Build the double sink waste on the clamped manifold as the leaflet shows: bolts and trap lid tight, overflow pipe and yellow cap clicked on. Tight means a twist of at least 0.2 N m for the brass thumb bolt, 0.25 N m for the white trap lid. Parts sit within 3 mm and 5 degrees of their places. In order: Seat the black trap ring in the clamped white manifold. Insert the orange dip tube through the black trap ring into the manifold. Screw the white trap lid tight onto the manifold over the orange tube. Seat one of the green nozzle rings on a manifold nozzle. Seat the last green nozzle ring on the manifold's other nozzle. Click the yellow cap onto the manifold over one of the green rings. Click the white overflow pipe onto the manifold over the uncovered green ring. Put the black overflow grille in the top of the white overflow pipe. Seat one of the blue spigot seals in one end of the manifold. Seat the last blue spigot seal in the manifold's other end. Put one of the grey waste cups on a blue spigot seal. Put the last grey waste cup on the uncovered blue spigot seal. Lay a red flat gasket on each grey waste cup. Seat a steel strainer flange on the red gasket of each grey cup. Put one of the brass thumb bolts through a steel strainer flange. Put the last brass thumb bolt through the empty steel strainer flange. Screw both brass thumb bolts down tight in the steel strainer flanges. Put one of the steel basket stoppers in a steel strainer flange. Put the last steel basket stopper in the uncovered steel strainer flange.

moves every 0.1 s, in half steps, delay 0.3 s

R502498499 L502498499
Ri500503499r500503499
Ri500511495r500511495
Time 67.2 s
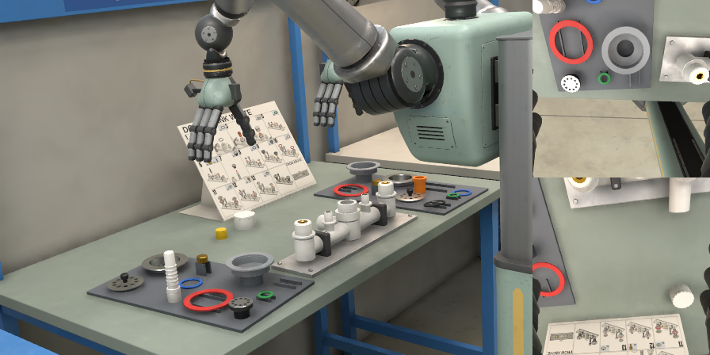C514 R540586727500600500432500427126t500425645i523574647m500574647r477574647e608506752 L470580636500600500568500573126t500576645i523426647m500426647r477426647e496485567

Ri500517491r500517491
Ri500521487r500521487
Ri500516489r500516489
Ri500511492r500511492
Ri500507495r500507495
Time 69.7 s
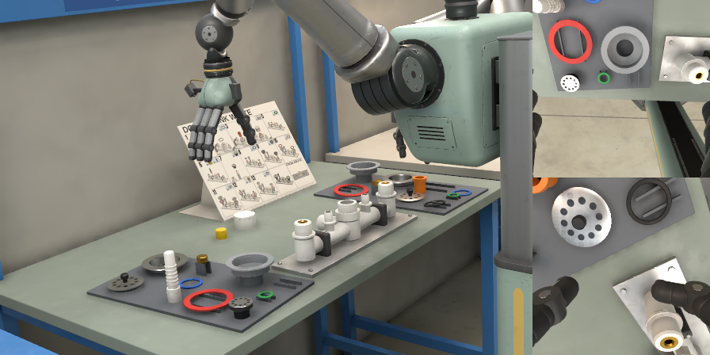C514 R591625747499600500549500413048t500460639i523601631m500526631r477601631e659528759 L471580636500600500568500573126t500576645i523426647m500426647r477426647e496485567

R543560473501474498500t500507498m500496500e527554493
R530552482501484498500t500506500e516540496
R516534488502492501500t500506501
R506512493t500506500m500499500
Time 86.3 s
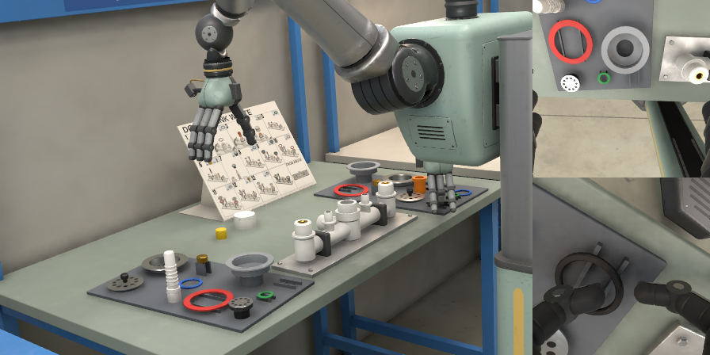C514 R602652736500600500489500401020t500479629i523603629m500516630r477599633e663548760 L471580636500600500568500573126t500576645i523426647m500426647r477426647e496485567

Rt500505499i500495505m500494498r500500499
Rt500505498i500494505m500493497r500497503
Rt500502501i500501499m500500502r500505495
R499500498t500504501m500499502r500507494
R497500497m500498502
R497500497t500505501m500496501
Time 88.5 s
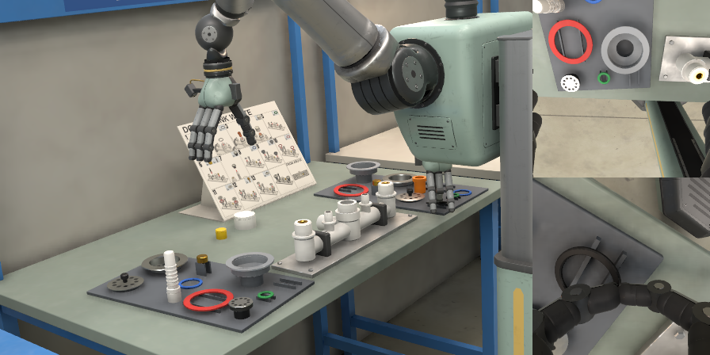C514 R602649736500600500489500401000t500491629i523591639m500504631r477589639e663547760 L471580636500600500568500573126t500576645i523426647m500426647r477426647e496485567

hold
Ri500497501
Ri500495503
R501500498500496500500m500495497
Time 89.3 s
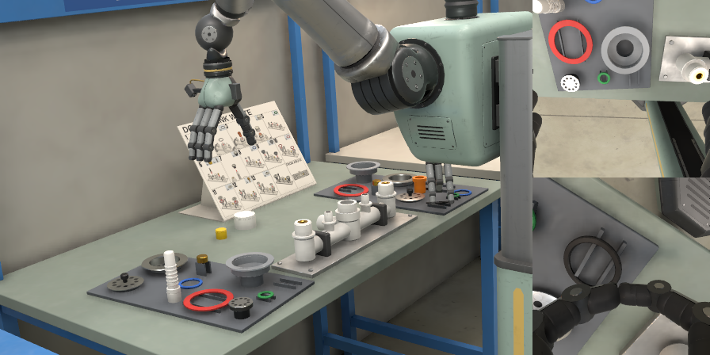C514 R602645736501600500493500400000t500490629i523586641m500504630r477584642e665546759 L471580636500600500568500573126t500576645i523426647m500426647r477426647e496485567

R512504501500450500500i500507494
R514506502500444500500
R513506504500442500500
R513506504500442500500
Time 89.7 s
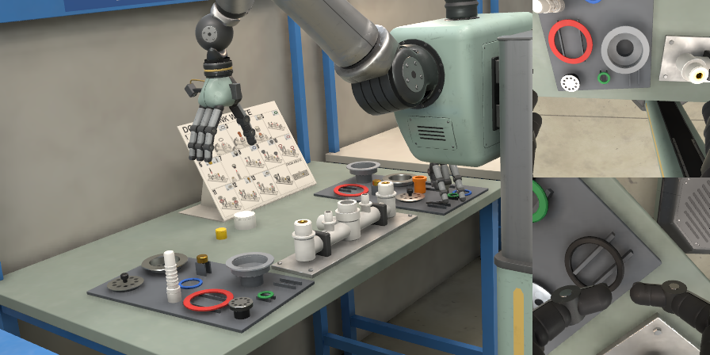C514 R604646737500600500529500404016t500482629i523601630m500516630r477602630e667546758 L471580636500600500568500573126t500576645i523426647m500426647r477426647e496485567

R512508503502448501500
R512512501502454501500
R509518498500468500500
R504524499500482500500
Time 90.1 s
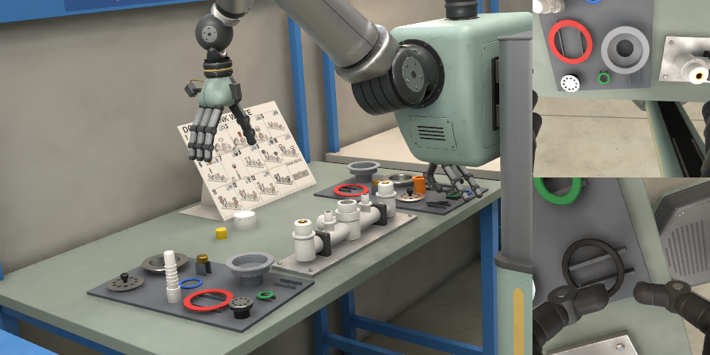C514 R606648738500600500562500421017t500482629i523602629m500516630r477602629e671548756 L471580636500600500568500573126t500576645i523426647m500426647r477426647e496485567

R502524499
R501520498500498500500
hold
hold
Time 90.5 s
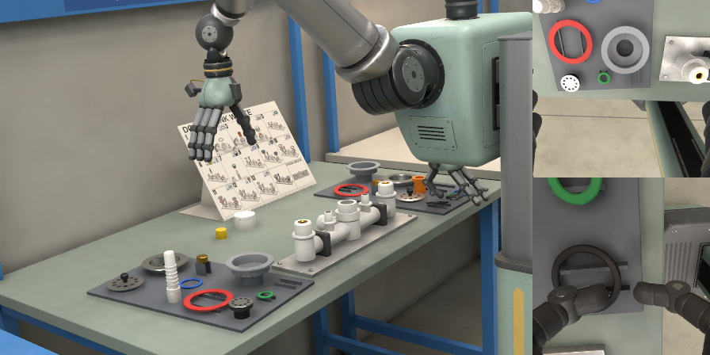C514 R608652738500600500574500433017t500482629i523602629m500516630r477602629e671549757 L471580636500600500568500573126t500576645i523426647m500426647r477426647e496485567

hold
R502500499t500503500m500498500
R502502501t500506500m500495500
hold
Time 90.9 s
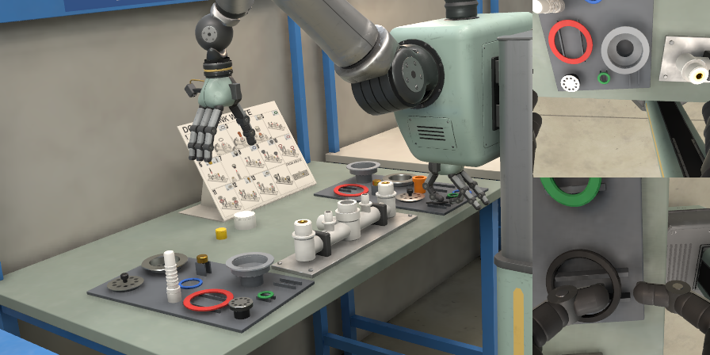C514 R608654738500600500574500433017t500482629i523602629m500516630r477602629e670550757 L471580636500600500568500573126t500576645i523426647m500426647r477426647e496485567

Rm500495500
Rt500503500m500495500
Rt500503500m500495500
Rt500503500m500495500
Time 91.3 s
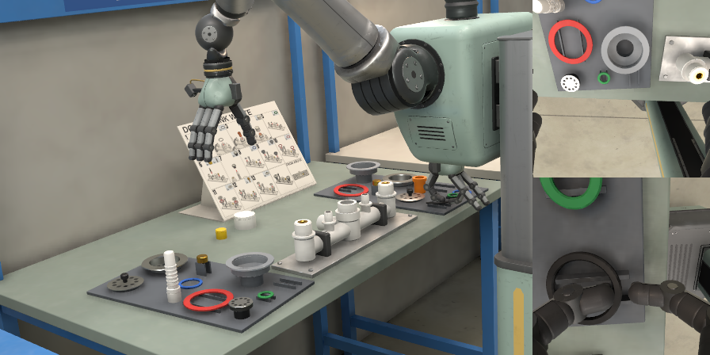C514 R608654738500600500574500433007t500487629i523602629m500512630r477602629e670550757 L471580636500600500568500573126t500576645i523426647m500426647r477426647e496485567

Rt500504500m500495500
Rt500504500
Rt500501499i500499501m500498498
Rt500502497i500497503m500494496r500497503
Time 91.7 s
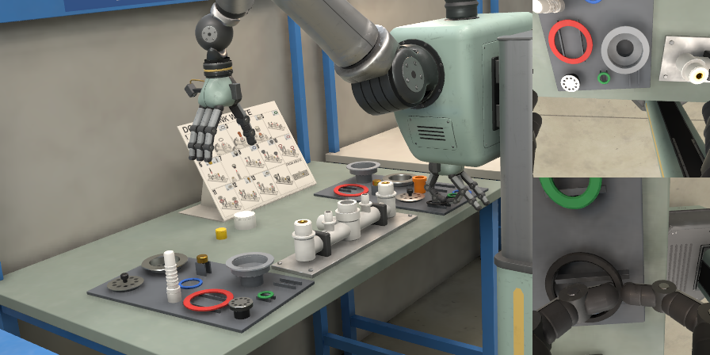C514 R608654738500600500574500433000t500489629i523602629m500507631r477602629e670550757 L471580636500600500568500573126t500576645i523426647m500426647r477426647e496485567

Ri500494505r500494505
R501496498t500504498i500494505m500494497r500492506
R501490498t500504498i500494505r500494505
R501484498i500494505r500494505
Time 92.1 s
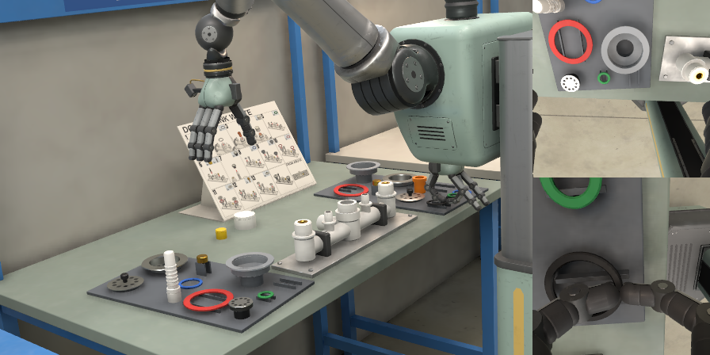C514 R608654738500600500574500433000t500489629i523600631m500506631r477600632e670550757 L471580636500600500568500573126t500576645i523426647m500426647r477426647e496485567

R502482499i500493505r500493505
R502482501i500493504r500497502
R502484501
R502490499i500494503r500498501
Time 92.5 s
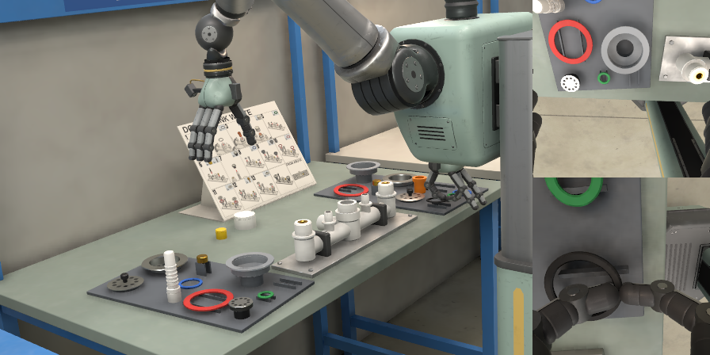C514 R608652738500600500574500433000t500489630i523593637m500506631r477592638e672549756 L471580636500600500568500573126t500576645i523426647m500426647r477426647e496485567

R501494498i500494503
hold
Rr500497502
R503500497
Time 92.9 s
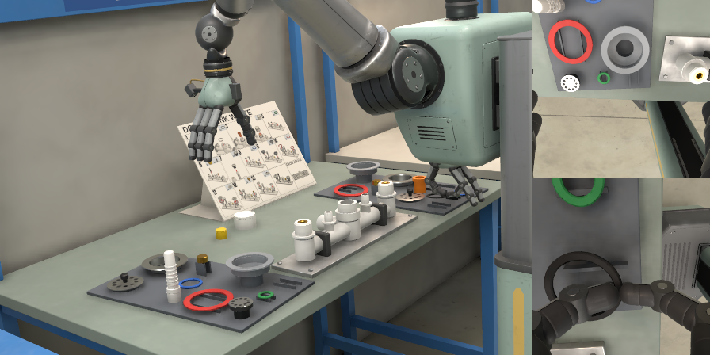C514 R608650738500600500574500433000t500489630i523585641m500506631r477589640e673549756 L471580636500600500568500573126t500576645i523426647m500426647r477426647e496485567

R505502491
R505504485
R503506488
R502510494
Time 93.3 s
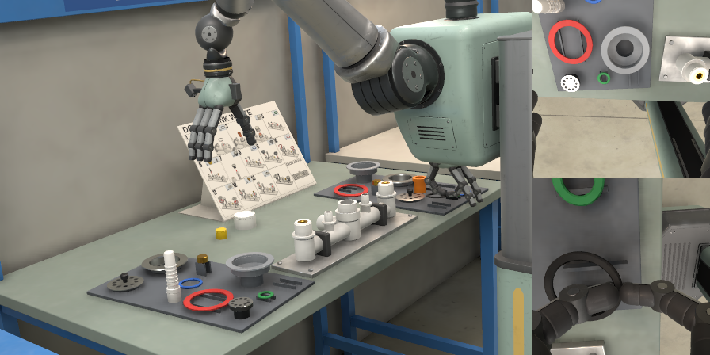C514 R608650737500600500574500433000t500489630i523582642m500506631r477586641e673549756 L471580636500600500568500573126t500576645i523426647m500426647r477426647e496485567

R501512496
R501512498
R500510500
R499508498
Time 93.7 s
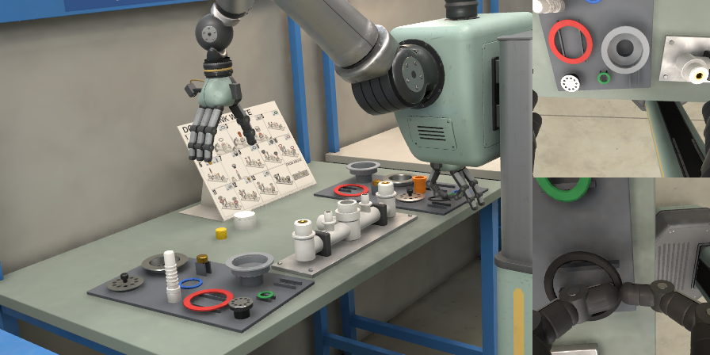C514 R609652736500600500574500433000t500489630i523582642m500506631r477586642e672550756 L471580636500600500568500573126t500576645i523426647m500426647r477426647e496485567

R499504496
R501502498
hold
R501500498
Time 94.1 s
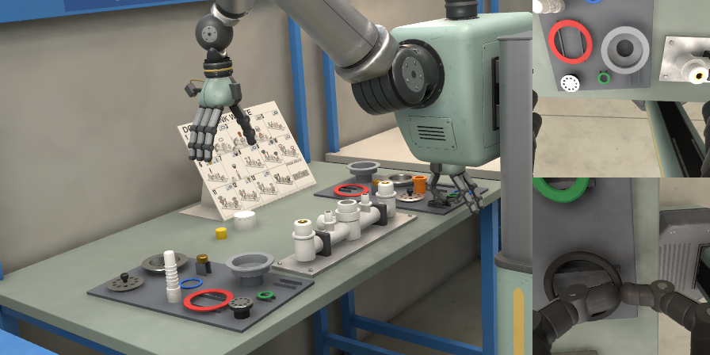C514 R608654736500600500574500433000t500489629i523582642m500506631r477586642e671550757 L471580636500600500568500573126t500576645i523426647m500426647r477426647e496485567

hold
hold
Rt500503498m500496498
R503498497t500501499m500498499
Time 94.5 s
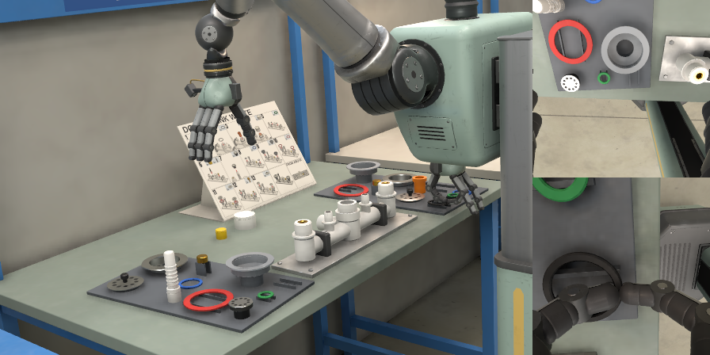C514 R608654736500600500574500433000t500489629i523582642m500506631r477586642e670550757 L471580636500600500568500573126t500576645i523426647m500426647r477426647e496485567

Rt500499500m500501500
hold
Rt500498500m500502500
Rt500498500i500504498m500504500r500503498
Rt500496500i500509495m500506500r500507495
